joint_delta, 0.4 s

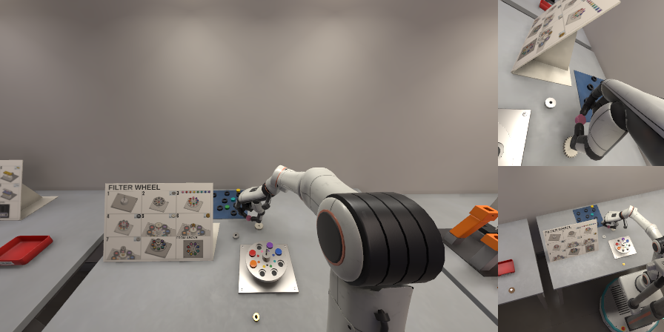R joints -2 12 106 29 55 -97, 609 139 44, 1 0 -100, 53 85 1, 9, tips 25 44 154, 25 86 156, 9 63 90, -14 60 80, -31 60 72. Torso joints 384. Base. Camera 33 154 629, 88 -2 -47, -3 -100 0

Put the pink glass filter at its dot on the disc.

R529346653487523488491t500504498i500496498m500500500r500500500l501499501 B500500500
